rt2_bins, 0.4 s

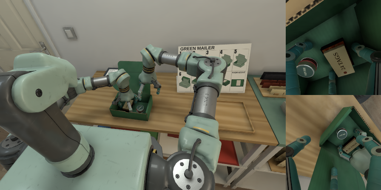R 536 -23 940, 1 17 -99, -13 98 17, 116, tips 0 -66 146, 58 33 147, -54 35 147. L 515 98 816, 1 0 -100, 1 100 0, 98, tips 0 55 147, 53 -30 145, -46 -31 146. Base. Camera -69 -185 1506, 70 21 -69, 19 -98 -11

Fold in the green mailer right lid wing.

0 118 117 131 128 124 149 39 128 128 128 128 128 128 126 127 128 128 128 128 128 128 128 83 128 128 128 128 128 128 128 128 128 128 128 128
